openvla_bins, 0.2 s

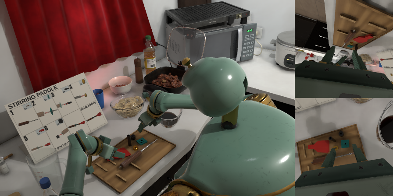R -10 129 1315, -31 57 76, 71 -40 58, 53. L -123 216 1142, 50 31 81, -78 -23 58, 54. Base. Camera 1801, -8 -86 -51

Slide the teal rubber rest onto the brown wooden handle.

130 147 138 132 144 139 111 138 134 160 117 131 142 111 128 128 128
